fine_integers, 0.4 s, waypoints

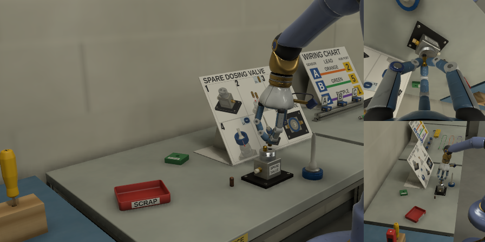R 379 -266 120, 16 1 -99, 35 93 7, 6, tips 0 -12 146, 11 6 146, -8 4 146. Camera 57 733 443, 50 -83 -25, -86 -51 -4
37885,-26576,12002,5412,29326,560,611,0,-1180,14633,1071,642,14643,-769,442,14552

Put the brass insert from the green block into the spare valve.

37815,-26794,11879,5425,29338,538,0,0,5,14063,-148,-423,13841,291,-152,13893
